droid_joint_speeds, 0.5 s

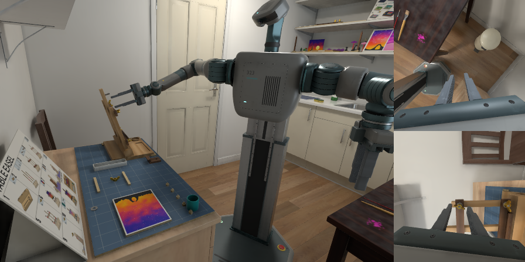R joints 87 139 -113 118 -46 -11 49, 271 -789 1074, 85 -44 -28, -16 29 -95, 46. L joints 73 76 -71 137 89 -95 -15, 394 374 1017, 0 0 -100, 97 26 0, 30. Torso joints 764. Base. Camera 1107 246 1324, -83 -47 -31, -51 86 5

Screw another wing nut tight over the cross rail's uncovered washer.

[-0.62, -0.19, 0.02, 0.01, -0.57, -0.53, -1.35, 0.64, 0.00, 0.00, 0.00, 0.00, 0.00, 0.00, 0.00, 0.76, 0.000, 0.000, 0.000, 0.000]
